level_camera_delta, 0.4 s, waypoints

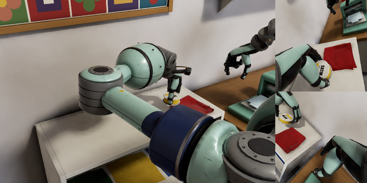R 388 437 955, 1 100 -1, -74 1 67, 28, tips 15 17 124, 15 76 126, 6 44 74, -10 41 66. L 137 494 873, 0 100 0, -39 0 -92, 57, tips 15 -10 124, 21 -81 125, 4 -83 125, -13 -77 121. Camera 566, 0 48 88, 100 0 0

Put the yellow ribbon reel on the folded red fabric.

R500500500t500500500i500500500m500499500r500500500 L579499515500500500485t500488499i500508499m500504499r500501500
